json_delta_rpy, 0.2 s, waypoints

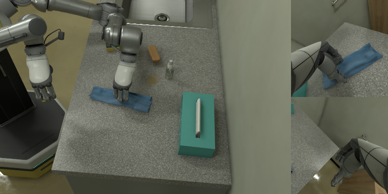R 562 85 157, 0 -1 -100, 87 -50 1, 58, tips 8 -12 132, 25 62 135, 7 61 135, -11 62 132. L 647 320 40, -1 1 -100, -60 80 1, 49, tips 11 -3 136, 25 -66 136, 7 -69 136, -11 -65 131. Camera 1247 -91 1003, -44 40 -81, 65 76 2

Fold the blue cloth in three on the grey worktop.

{"right": {"position": {"x": 0.1, "y": -0.5, "z": -0.3}, "thumb": {"thumb_x": 0.4, "thumb_y": -0.2, "thumb_z": 0.4}, "index": {"index_x": 0.0, "index_y": -0.8, "index_z": 0.0}, "middle": {"middle_x": 0.0, "middle_y": -0.1, "middle_z": 0.5}}, "left": {"position": {"x": -0.2, "y": 0.0, "z": -0.2}, "rotation": {"roll": 0.0, "pitch": 0.0, "yaw": -0.1}, "grip": 0.10, "thumb": {"thumb_x": 5.5, "thumb_y": -34.2, "thumb_z": -0.9}, "index": {"index_x": 0.0, "index_y": 2.0, "index_z": -0.3}, "middle": {"middle_x": 0.0, "middle_y": 5.1, "middle_z": -1.0}, "ring": {"ring_x": 0.0, "ring_y": 0.5, "ring_z": 0.0}}}
